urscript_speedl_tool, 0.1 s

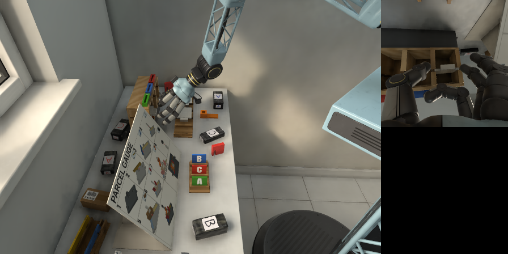R -129 688 890, -73 67 -13, 6 -12 -99, 70, tips 0 -45 176, 30 67 178, 0 48 178, -30 -25 119. Base. Camera 840, 0 67 74, 100 0 0

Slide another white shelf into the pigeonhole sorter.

speedl(in_tool([0.052, -0.002, -0.067, 0.20, 0.02, 0.11]), a=5)
rq_move(137)
set_thumb([0.000, 0.000, 0.000])
set_index([0.000, 0.000, 0.000])
set_middle([0.000, 0.000, 0.000])
set_ring([0.000, 0.000, 0.000])
set_base([0.000, 0.000, 0.00])
